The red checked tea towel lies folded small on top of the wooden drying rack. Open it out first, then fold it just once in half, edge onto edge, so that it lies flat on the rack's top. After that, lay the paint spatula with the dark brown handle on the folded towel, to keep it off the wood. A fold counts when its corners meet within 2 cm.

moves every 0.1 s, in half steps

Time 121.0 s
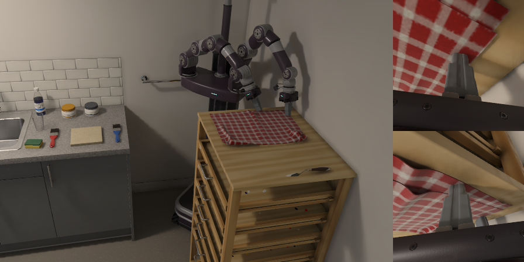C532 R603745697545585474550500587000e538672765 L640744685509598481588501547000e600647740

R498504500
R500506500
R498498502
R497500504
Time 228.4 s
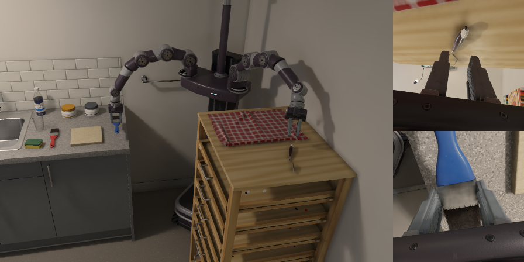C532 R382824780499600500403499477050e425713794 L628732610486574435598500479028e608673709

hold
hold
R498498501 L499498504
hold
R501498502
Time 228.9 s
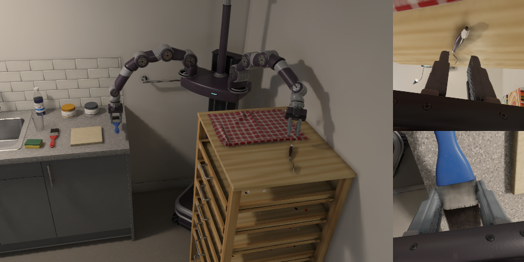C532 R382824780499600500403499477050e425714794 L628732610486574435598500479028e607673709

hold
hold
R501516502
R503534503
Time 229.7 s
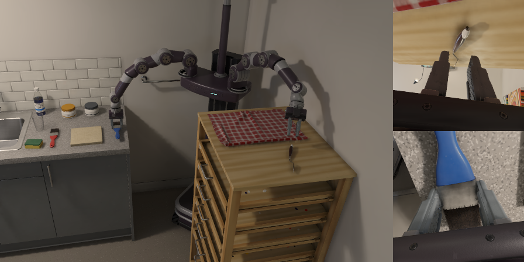C532 R382836780500600499403500477050e425725794 L628732610486574435598500479028e607673709

R503520503
hold
hold
hold
R501500502
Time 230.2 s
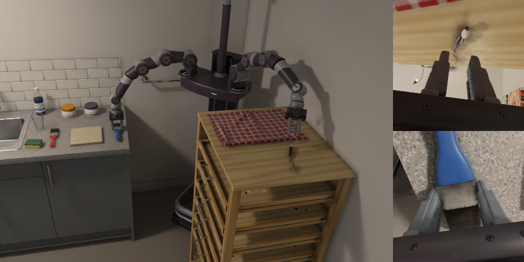C532 R383838780500600499403500477050e425727794 L628732610486574435598500479028e607673709

R500504500
R500506500
R501506502
R501506502
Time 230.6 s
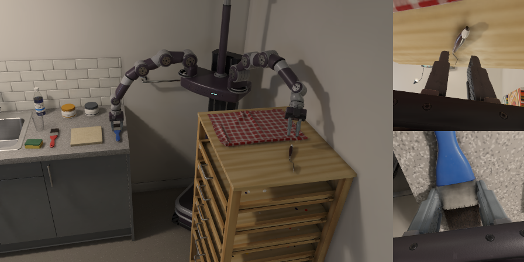C532 R383840780500600499403500477050e425729794 L628732610486574435598500479028e607673709

R501506502
R502506501
R501506502
R501498502
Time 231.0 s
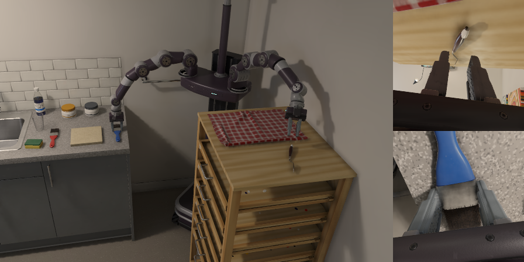C532 R383841780500600500403500477050e425731794 L628732610486574434598500479028e607673709

hold
hold
R501498502
hold
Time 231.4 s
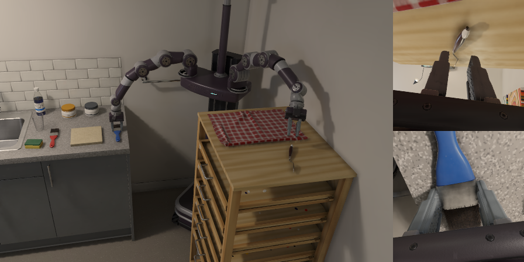C532 R383841780500600499403500477050e425730794 L628732610486574435598500479028e607673709

hold
R501498502500500500518
hold
hold
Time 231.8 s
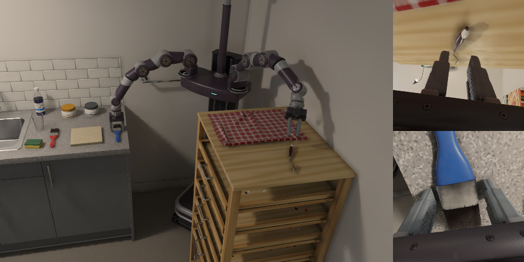C532 R383841780500600500403500477068e425730794 L628732610486574435598500479028e607673709

hold
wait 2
R501480502
R502462501
R504452501
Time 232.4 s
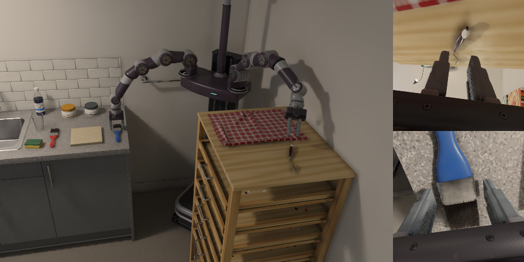C532 R382838780500600499403499477068e425726794 L628732610486574435598500479028e607673709

R506448500502496499500
R509438495504488501500
R516426491506482500500
R520418490506476500500
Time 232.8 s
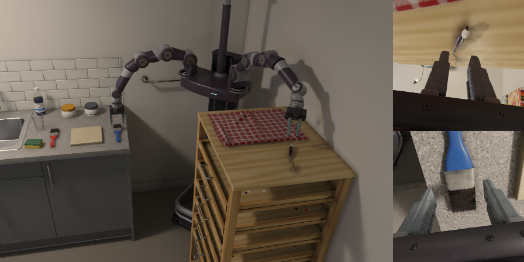C532 R384824779498600502405499470068e426712792 L628732610486574434598500479028e607673709

R524420489508474500500
R520430490506478500500
R515450494506484500500
R508472498
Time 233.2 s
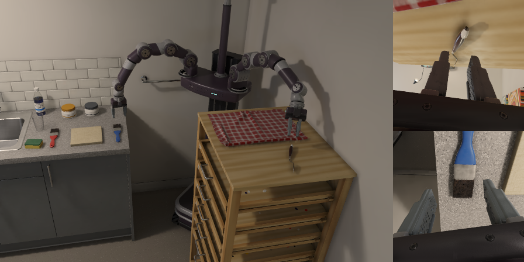C532 R388809777496600506411499455068e430697790 L628732610486574434598500479028e607673709

hold
hold
hold
hold
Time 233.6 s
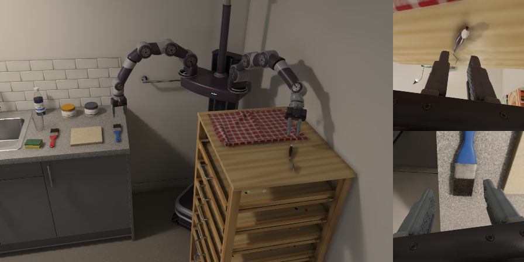C532 R389808776497600507411500454068e431697789 L628732610486574435598500479028e607673709

hold
L498508494502500499492
L496518485502500499483
L494524479502500499500
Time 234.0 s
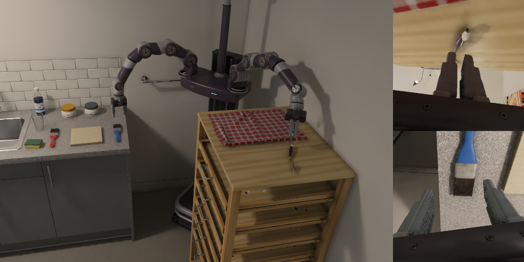C532 R389808777497600507411500454068e431697789 L628733609486575435598500479011e607675707

R501498502500498500500 L494522479502500499496
L495520481502500499500
L496516485501498498500
L498510492
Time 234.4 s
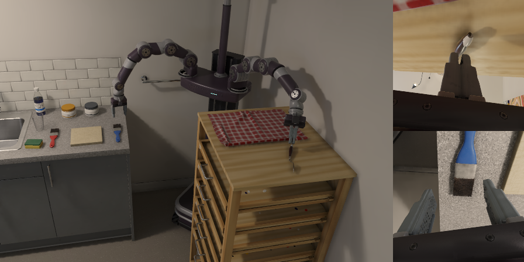C532 R389808776497600507412500453068e431696789 L626739604487577437598500479004e607681703

L498502501500500500500
R501500502
hold
hold
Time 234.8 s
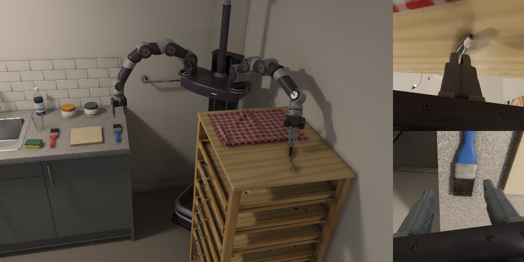C532 R389808777497600507412500453068e431697789 L626739603487577437598500479004e607682702

hold
L500498500
L499500496
L497502497
L497504497
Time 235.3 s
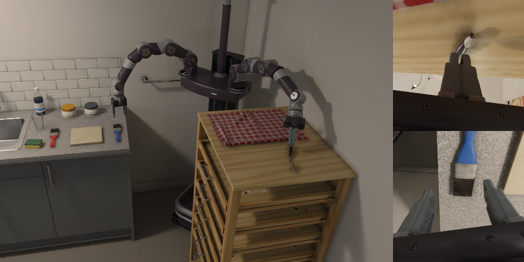C532 R389808776497600507412500453068e431697789 L626740602487577437598500479004e607683701

L500506500
L501504502
L501502504
L499504504
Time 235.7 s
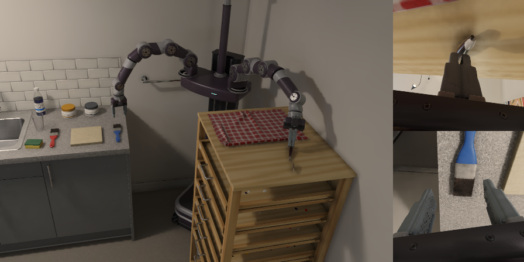C532 R389808777497600507412500453068e431697789 L626741602487577437598500479004e607684701

L501496502
hold
hold
hold
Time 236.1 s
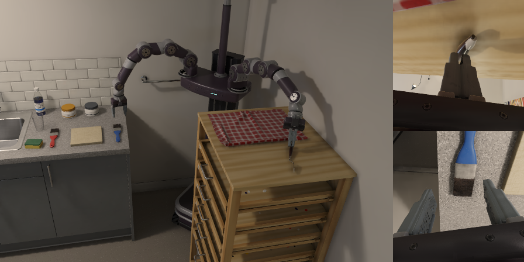C532 R389809776497600507412500453068e431697789 L626741602487577437598500479004e607684701

hold
L499498504
hold
L499500502
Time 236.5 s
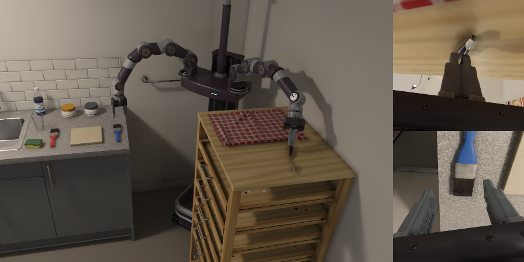C532 R389808777497600507412500453068e431697789 L626741602487577437598500479004e607684701

L502502501
L506502500
L510504499
L512502499
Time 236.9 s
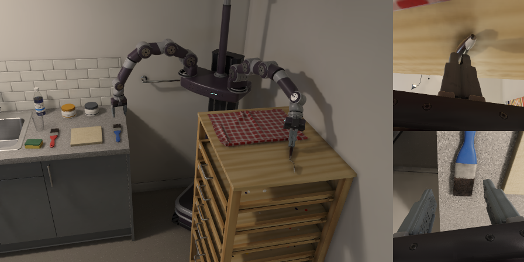C532 R389809777497600507412500453068e431697789 L627741601487576437598500479004e608685700

L512504499
L512504499
L512502497
L512502497
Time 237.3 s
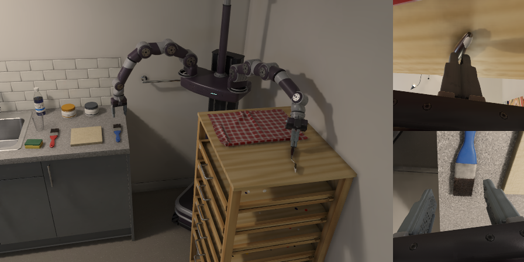C532 R389809777497600507412500453068e431697789 L629741601487577437598500479004e609687700

L512502497
L512502499
L512502499
L512502499
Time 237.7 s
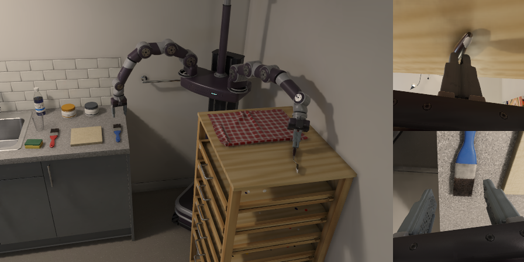C532 R389809777497600507412500453068e431697789 L631741600487577437598500479004e611690699

L512502499
hold
hold
hold
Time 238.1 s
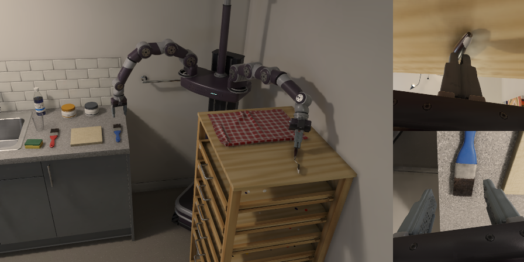C532 R389809777497600507412500453068e431697789 L632741599487577437598500479004e611692698

L501502502500500500495
hold
hold
hold
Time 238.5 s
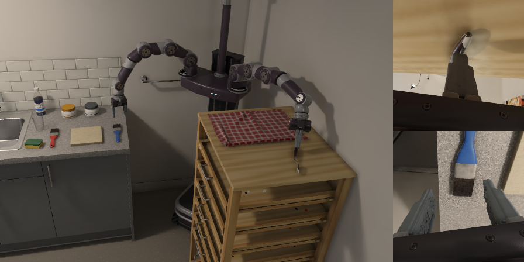C532 R389809777497600507412500453068e431697789 L632741599487576437598500479000e611692698

L503502503
L504502501498498501500
L506502500
L509502502496498501500
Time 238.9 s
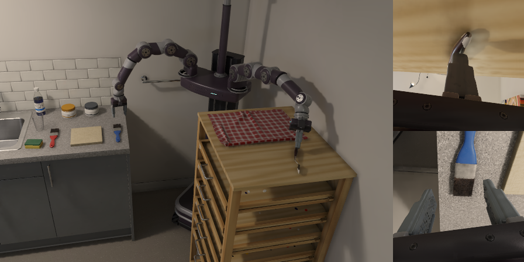C532 R389809777497600507412500453068e431697789 L633741599487576436598500480000e612692698

L511502501496498501500
L511502501496498501500
L510502499
L508502500498498501500
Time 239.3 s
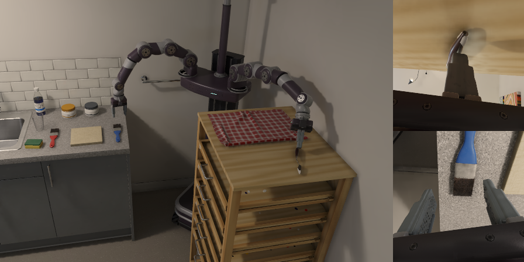C532 R389809777497600507412500453068e431697789 L635741599487574434598500481000e613692699

L508502500498498501500
L508502500496498501500
L506502500
L504502501
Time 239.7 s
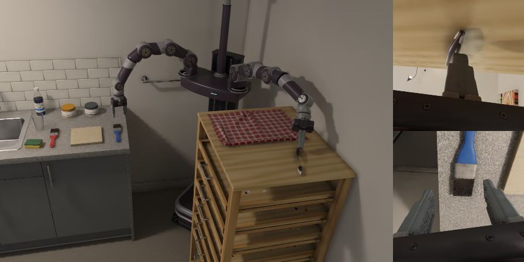C532 R389809777497600507412500453068e431697789 L636741598488572432598500483000e613692699

hold
hold
hold
hold
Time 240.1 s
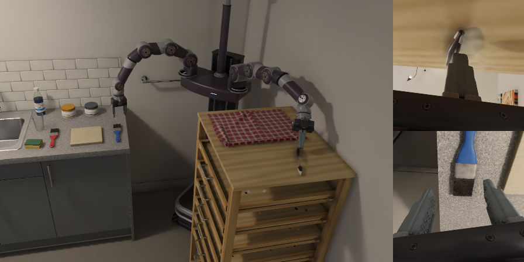C532 R389809777497600507412500453068e431697789 L636740598488572432598500483000e613692699

L502502501
L504502501
L508502500
L508502500
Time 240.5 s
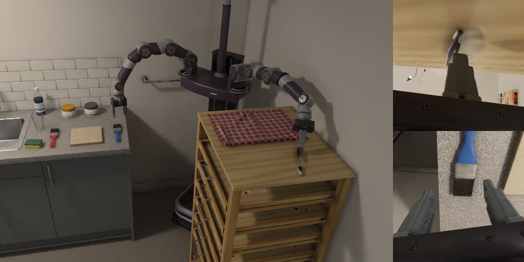C532 R389809777497600507412500453068e431697789 L637740598488572432598500483000e614693699

L506502498
hold
hold
hold
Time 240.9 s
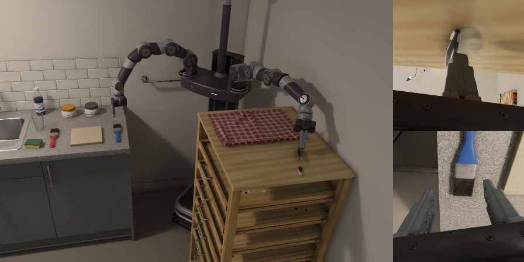C532 R389808777497600507412500453068e431697789 L638740598488572432598500483000e614695699

L498488501500500500510
L493480498500500500540
L485482492498498501536
L478488489
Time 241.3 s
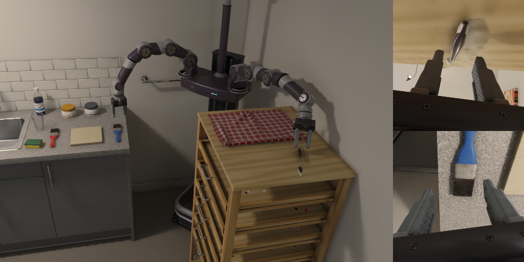C532 R389808776497600507412500453068e431697789 L636738596488572432599500483043e613694698

L484492494
hold
hold
hold
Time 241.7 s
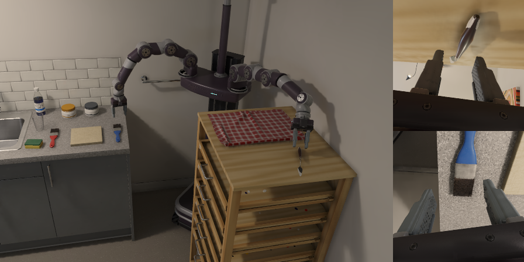C532 R389809776497600507412500453068e431697789 L634737595488572431599500483043e612695697

hold
L503510503500500500496
L502524501500500500493
L504530501
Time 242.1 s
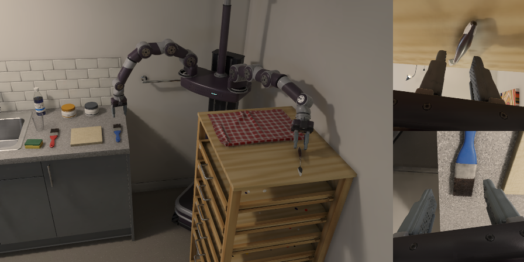C532 R389808777497600507412500453068e431697789 L635740595488572432599500483036e612696697

L505526503
L503516503
hold
L499498504
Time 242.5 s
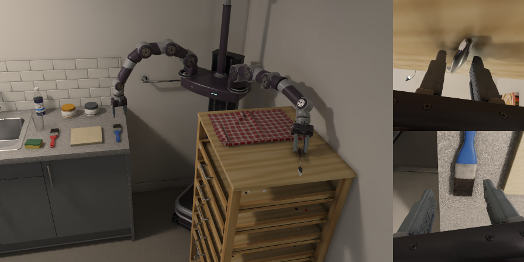C532 R389808776497600507412500453068e431697789 L636744595488572431599500483036e613698697

hold
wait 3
L499496504
hold
hold
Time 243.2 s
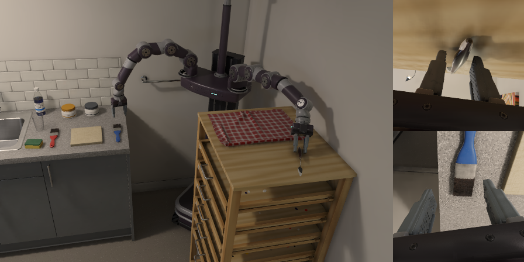C532 R389808776497600507412500453068e431697789 L635744595488572431599500483036e613698697

hold
L501498504500500500497
hold
L499498504500500500497
L499496502
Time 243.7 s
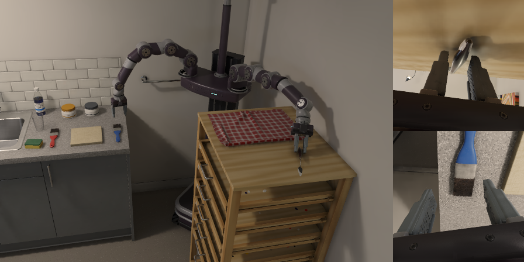C532 R389808776497600507412500453068e431697789 L636744595488572432599500483030e613698697

L499496502499500498497
hold
L499498504500500500497
hold
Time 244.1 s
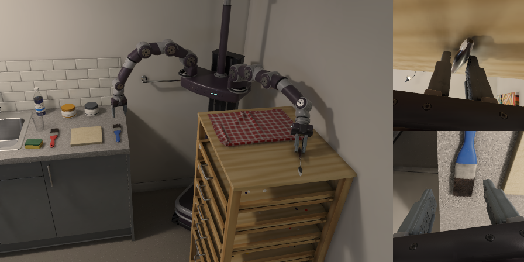C532 R389808776497600507412500453068e431697789 L635744595489572432599500483024e613698697

L501498504500500500497
hold
L501498504500500500497
hold
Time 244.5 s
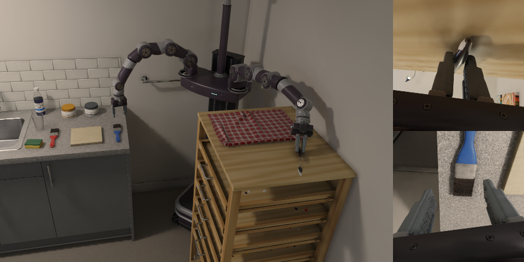C532 R389808776497600507412500453068e431697789 L635744595489572432599500483018e613698697

L499496504498500501497
hold
L499498504500500500497
hold
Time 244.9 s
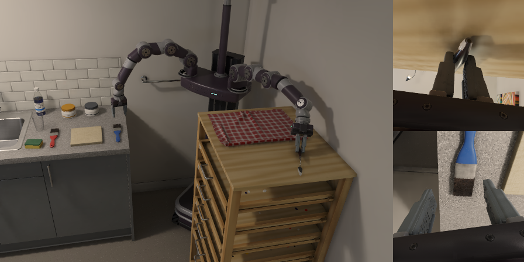C532 R389808776497600507412500453068e431697789 L635744595489572431599500483017e613697697

L501498502500500500497
hold
hold
L498476509
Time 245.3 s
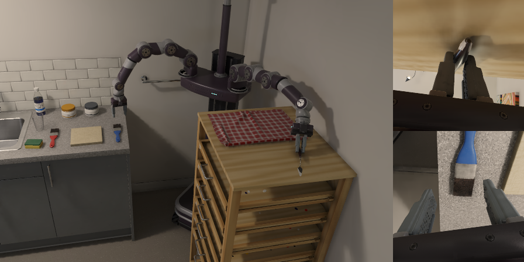C532 R389808776497600507412500453068e431697789 L635744595489572432599500483016e613698697

L497452518
L493440527
L490442538
L485452560
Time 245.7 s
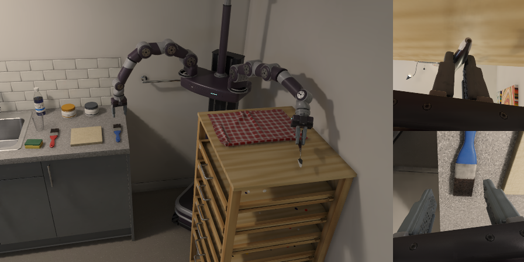C532 R389808776497600507412500453068e431697789 L634734599489572431599500484016e611685701

L482470584500498500500
L479484597
L479492603502498501500
L478496601
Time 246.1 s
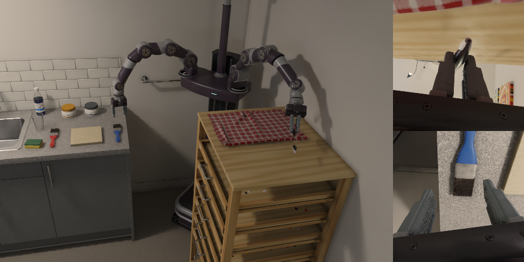C532 R389808777497600507412500453068e431697789 L630729618490571430599500485016e606666717

L477498599
L478498601504500499500
L478498601
L477498599502498501500
